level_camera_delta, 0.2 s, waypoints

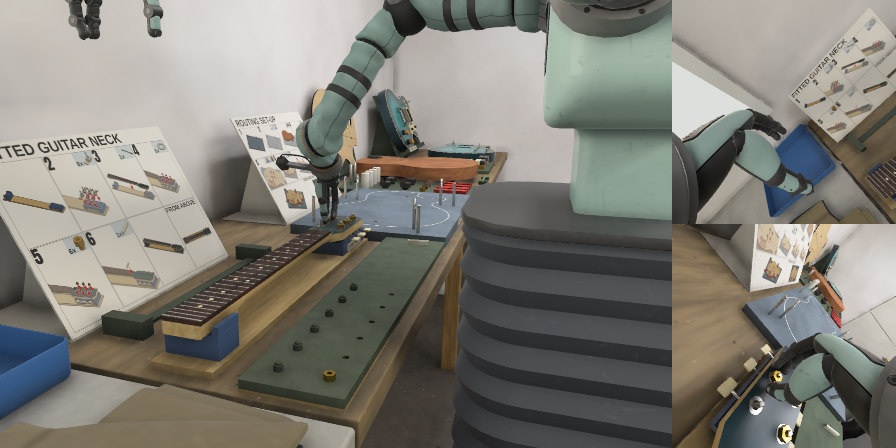R -19 270 1171, 0 100 0, 25 0 97, 21, tips 13 23 104, 20 56 105, 5 58 105. L -227 -60 630, 0 100 0, 94 0 -34, 70, tips 12 2 105, 18 -80 105, 3 -81 105. Base. Camera 329, 0 24 97, 100 0 0

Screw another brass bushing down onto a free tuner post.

R501501500500473500501t500500500i500500500m500500501 L500500500t500500500i500500500m500500500 B500500500
